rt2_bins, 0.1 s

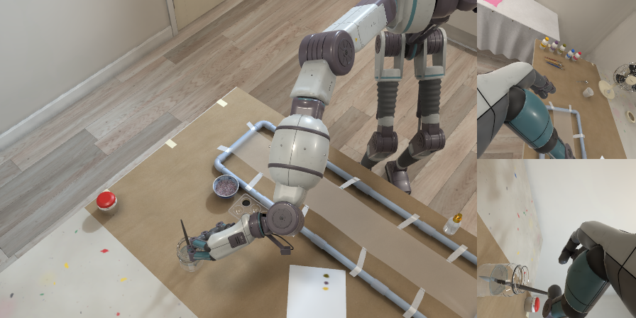R 796 -871 190, -51 -64 -58, 66 -72 22, 27, tips 24 25 134, 25 91 135, 9 54 93. L 651 -42 407, 53 -68 -51, -62 -72 32, 119, tips 21 13 152, 30 -130 154, 6 -130 154. Camera 1355 -754 1282, -60 0 -80, 4 100 -4

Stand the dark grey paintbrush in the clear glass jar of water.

0 130 130 136 128 128 128 197 128 128 128 128 128 128 128 128 128 128 127 128 128 128 128 0 128 128 128 128 128 128 128 128 128
